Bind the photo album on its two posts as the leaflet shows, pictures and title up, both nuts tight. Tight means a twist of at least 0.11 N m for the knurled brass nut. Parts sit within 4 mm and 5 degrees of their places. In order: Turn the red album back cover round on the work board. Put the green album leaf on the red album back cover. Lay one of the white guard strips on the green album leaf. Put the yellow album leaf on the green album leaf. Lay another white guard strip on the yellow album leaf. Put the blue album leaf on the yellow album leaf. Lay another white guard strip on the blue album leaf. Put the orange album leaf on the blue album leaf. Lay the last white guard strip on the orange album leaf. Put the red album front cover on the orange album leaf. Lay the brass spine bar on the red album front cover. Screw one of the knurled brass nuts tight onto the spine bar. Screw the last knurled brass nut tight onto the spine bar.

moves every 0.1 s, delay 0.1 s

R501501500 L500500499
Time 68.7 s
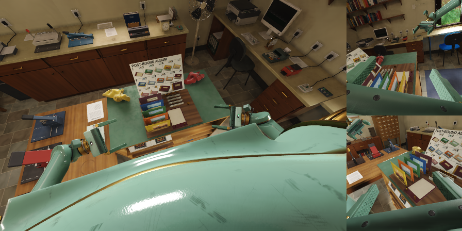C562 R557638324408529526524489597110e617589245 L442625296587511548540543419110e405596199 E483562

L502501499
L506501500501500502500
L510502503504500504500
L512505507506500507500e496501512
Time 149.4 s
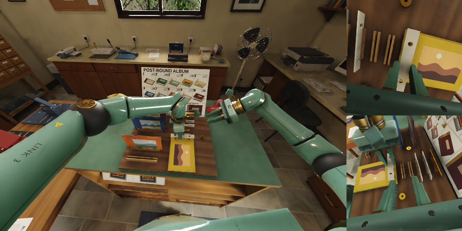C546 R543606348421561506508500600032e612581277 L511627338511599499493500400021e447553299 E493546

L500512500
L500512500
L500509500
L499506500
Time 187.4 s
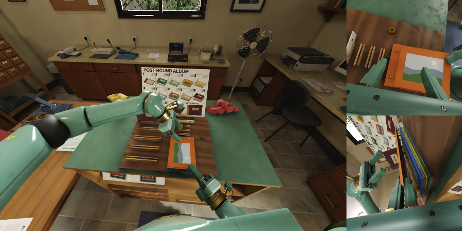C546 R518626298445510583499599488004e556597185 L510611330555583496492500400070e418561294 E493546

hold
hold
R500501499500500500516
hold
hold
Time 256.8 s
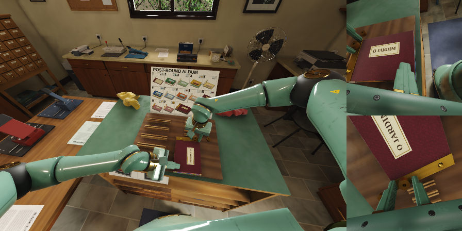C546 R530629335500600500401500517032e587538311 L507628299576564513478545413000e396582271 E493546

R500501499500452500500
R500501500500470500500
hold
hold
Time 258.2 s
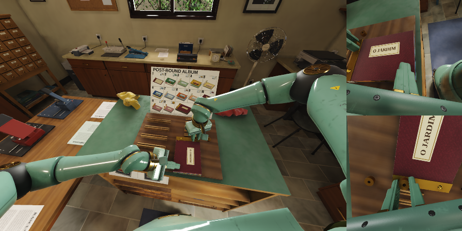C546 R530629335501600500403501477020e586537311 L507628299576564513478545413000e396582271 E493546

R500501500500550500500
R500501500500552500500
R500501500500552500500e503502499
R500501500500552500500
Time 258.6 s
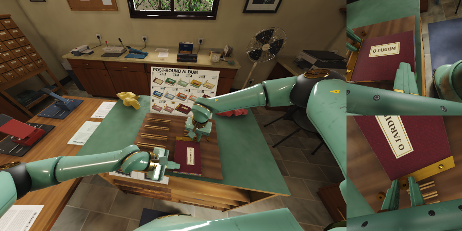C546 R530629335500600500413500549020e588540311 L507628299576564513478545413000e396582271 E493546

R500501500500552500500
R500501500499552499500
R500501500499551499500
R500501500500551500500
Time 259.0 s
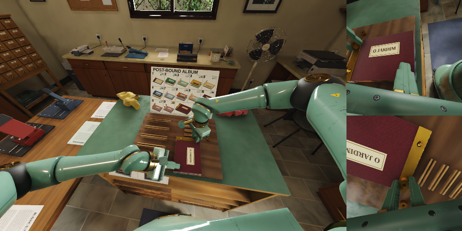C546 R530629335500600500473500596020e589543310 L507628299576564513478545413000e396582271 E493546

R500501500500552500500
R500501500500552500500
R499501500500552499500
R499501500500552499500
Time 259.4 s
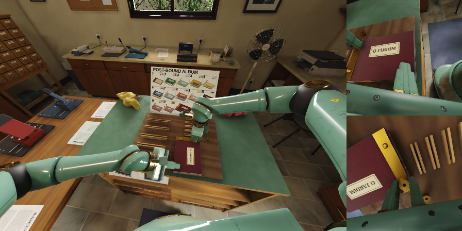C546 R530629335500600500549500587020e591547309 L507628299576564513478545413000e396582271 E493546

R499501500500552500500
R500501500500552500500
R500501500500552500500
R500501500500551500500
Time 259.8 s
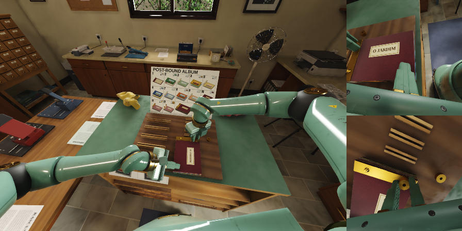C546 R530629335500600500596500526020e592552307 L507628299576564513478545413000e396582271 E493546

R500501500500551500500
R500501500499552500500
R500501500499552500500
R500501500500552499500
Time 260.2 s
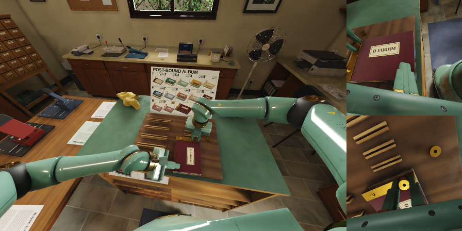C546 R530629335499600500587501451020e593557306 L507628299576564513478545413000e396582271 E493546

R499501500500552499500
R499501500499552500500
R499501500499551500500
R500501500500552500500
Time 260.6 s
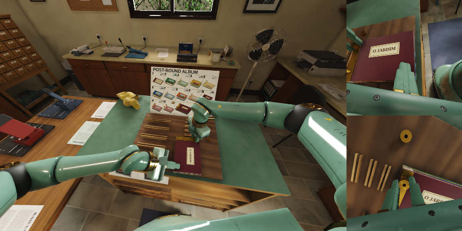C546 R530629335500600500527500404020e594562304 L507628299576564513478545413000e396582271 E493546

R500501500500552500500e501507497
R500501500499548500500
R500501500499530500500
hold
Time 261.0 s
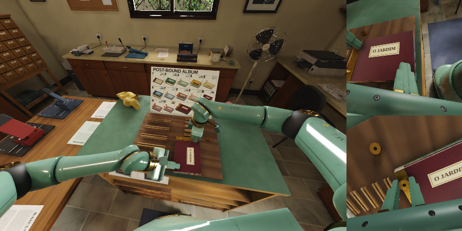C546 R530629335500600500456500410020e594566303 L507628299576564513478545413000e396582271 E493546

R500501500500501500500
hold
R500501500500500500514
R500501500500500500512
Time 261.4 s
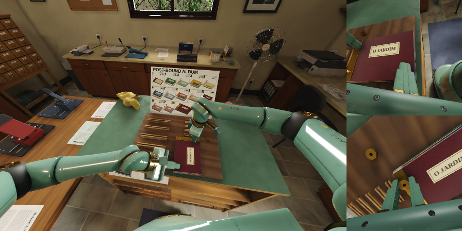C546 R530629335500600500453500412025e594566303 L507628299576564513478545413000e396582271 E493546

hold
hold
R500501500500496500500
R500501500500478500500
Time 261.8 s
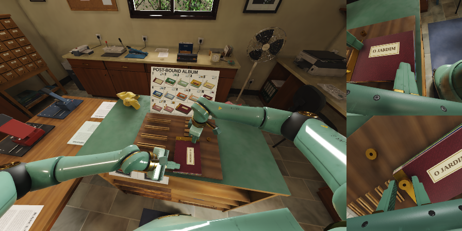C546 R530629335500600500454500411032e594566303 L507628299576564513478545413000e396582271 E493546

R500501500500459500500
R500501500500450500500
R500501500500448501500
R500501499500448501500
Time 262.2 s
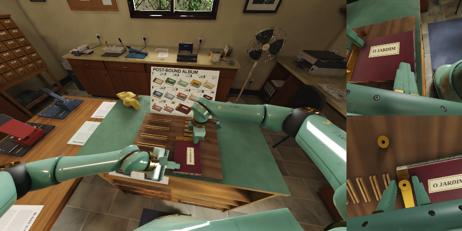C546 R530629335500600500513500401032e594561304 L507628299576563513478545413000e396582271 E493546

R500501499500448500500
R500500500500448500500
R500500500500449500500
R500501500500449501500
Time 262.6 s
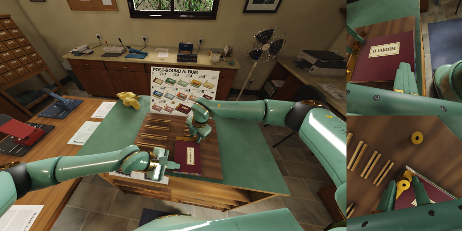C546 R530629335500600500579500439032e593556306 L507628299576563513478545413000e396582271 E493546

R500501500500448501500
R500501500501448501500
R500501500500448500500
R500501500500448500500
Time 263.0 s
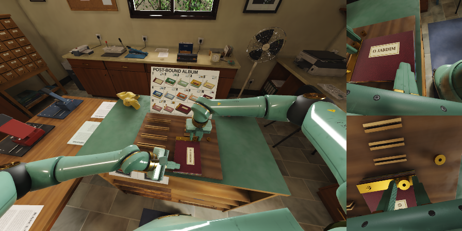C546 R530629335500600500599500513032e592552308 L507628299576564513478545413000e396582271 E493546

R500501500500449501500
R500501499500449501500
R500501500500448500500
R500501500500448500500
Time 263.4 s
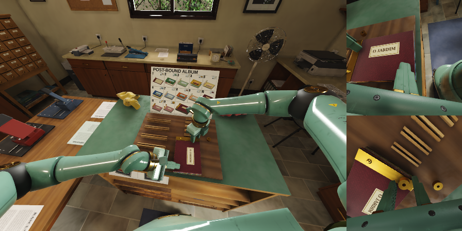C546 R530629335500600500562500579032e591547309 L507628299576564513478545413000e396582271 E493546

R500501500500448501500
R500500500500448501500
R500501499500448500500
R500501500500448500500
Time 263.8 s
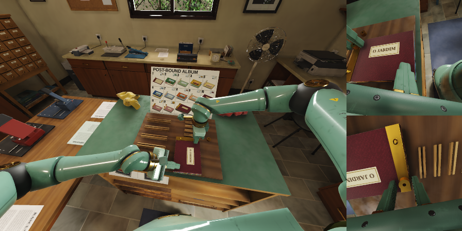C546 R530629335500600500487500599032e589543310 L507628299576564513478545413000e396582271 E493546

R500501500500449501500
R501501500500449501500
R501501500500448500500
R500501500500448500500
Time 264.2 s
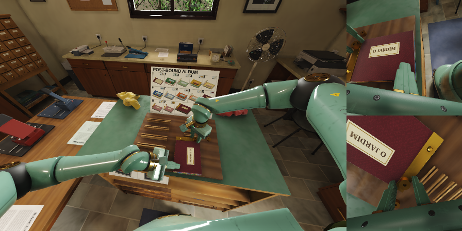C546 R530629335500600500421500561032e588540311 L507628299576564513478545413000e396582271 E493546

R500501500500448500500
R500501500500448500500
R500501500500452500500
R500501500500470500500
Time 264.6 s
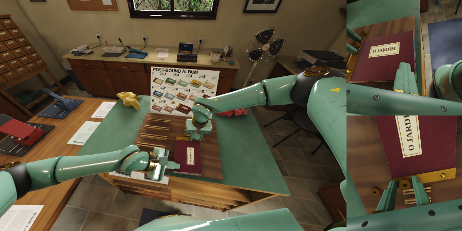C546 R530629335500600500401500488032e586537311 L507628299576563513478545413000e396582271 E493546

hold
hold
hold
R500501500500500500482
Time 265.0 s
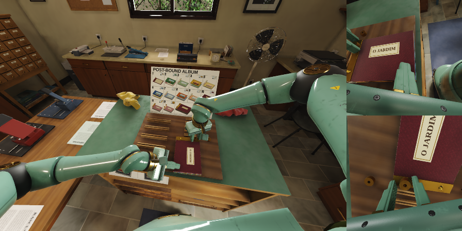C546 R530629335501600500404501471032e586536311 L507628299576564513478545413000e396582271 E493546

hold
hold
hold
R500501500500512500500
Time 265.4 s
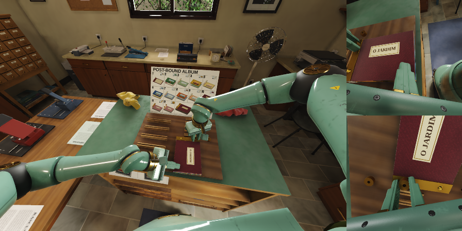C546 R530629335501600500404501471020e586536311 L507628299576563513478545413000e396582271 E493546

R500501500500533500500e503500499
R500501500500547500500
R500501500500551500500
R500501500500552500500
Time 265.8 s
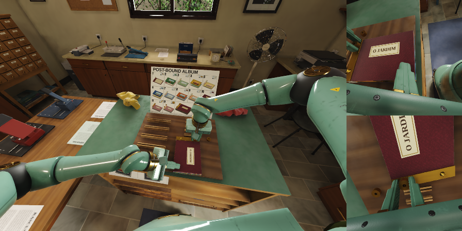C546 R530629335500600500405500531020e587538311 L507628299576563513478545413000e396582271 E493546

R500501500500552500500
R500501500500552500500
R500501500500552499500
R500501500499551499500
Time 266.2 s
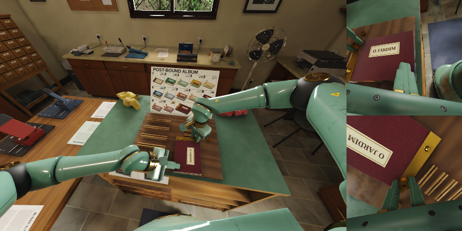C546 R529629335500600500455500589020e589542310 L507628299576563513478545413000e396582271 E493546

R501501500499552500500
R501501500500552500500
R500501500500552499500
R500501500500551499500
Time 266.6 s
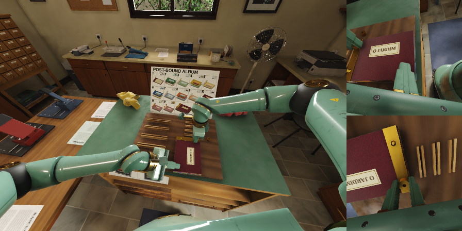C546 R530629335500600500531500595020e590546309 L507628299576563513478545413000e396582271 E493546

R500501500500552500500
R500501500500552500500e503504498
R500501499500552500500
R500501499500552500500
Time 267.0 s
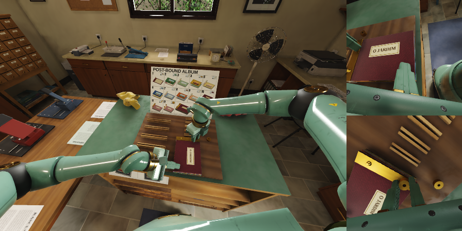C546 R530629335500600500589500545020e592550308 L507628299576564513478545413000e396582271 E493546

R499501499499552500500
R499501499499551500500
R499501499499552500500
R499501499499552500500
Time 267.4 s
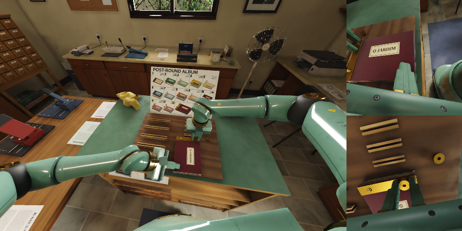C546 R530629335500600500595501469020e593554307 L507628299576564513478545413000e396582271 E493546

R499501499499552499500
R499501500499551500500
R498501500500552500500
R498501500500552500500
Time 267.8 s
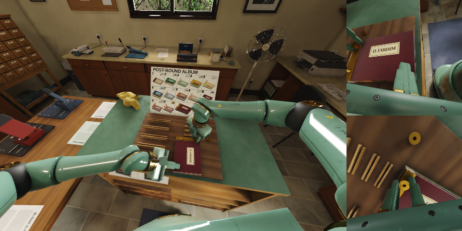C546 R530629335500600501545500411020e594560305 L507628299576564513478545413000e396582271 E493546

R499501500500551500500
R499501500499551500500
R499501500499552500500
R499501500500540500500
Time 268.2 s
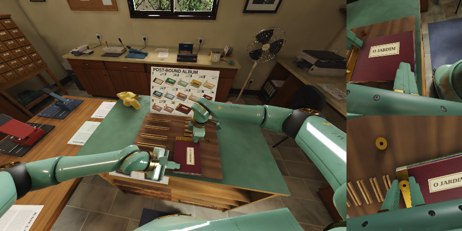C546 R530629335500600500469500405020e594565303 L507628299576564513478545413000e396582271 E493546

R499501500500519500500
R500501500500505500500
hold
hold
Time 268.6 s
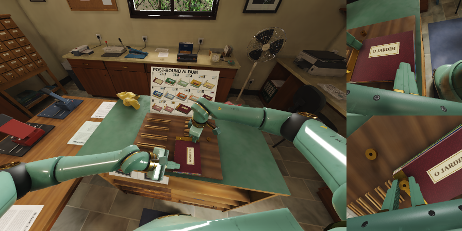C546 R530629335500600500453500412020e594567302 L507628299576564513478545413000e396582271 E493546

R500501500500500500514
R500501500500500500512
hold
hold
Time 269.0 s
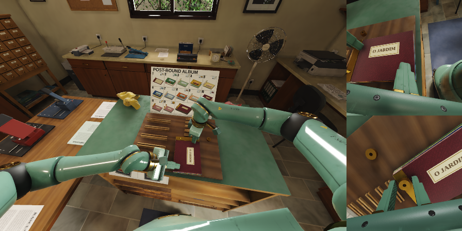C546 R530629335500600500453500412032e594567302 L507628299576564513478545413000e396582271 E493546

R500501500500488500500
R500501500500467500500
R500501500500453500500
R500500500500449500500
